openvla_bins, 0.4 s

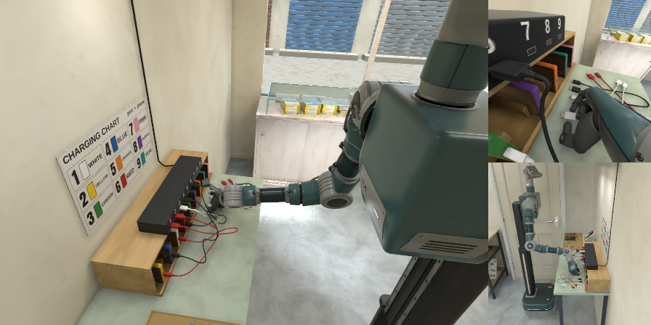R -138 182 1074, -54 67 50, 12 -53 84, 11, tips 18 29 106, 18 66 107, 7 44 74, -10 40 66, -21 39 59. Base. Camera 731, 3 -84 -54

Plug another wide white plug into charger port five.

128 129 128 128 128 128 21 128 132 127 128 125 128 128 128 128 128 128 128 128 128 128 128 128 128
